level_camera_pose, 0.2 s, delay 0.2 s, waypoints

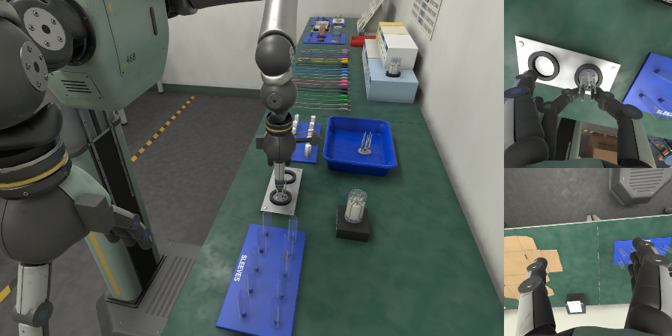R -182 299 209, 0 100 0, 24 0 97, 126, tips 0 -75 145, 23 74 147, 0 74 147, -23 74 147. L 55 496 640, 3 100 3, -6 3 -100, 9, tips 0 14 144, 23 -80 144, 0 -12 146, -23 -80 144. Base. Camera 568, -2 58 81, 100 3 0
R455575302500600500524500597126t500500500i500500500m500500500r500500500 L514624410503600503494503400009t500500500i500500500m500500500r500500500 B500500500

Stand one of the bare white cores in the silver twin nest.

L514624410502600502494502400008t500500501i500501501m500501500r500501501
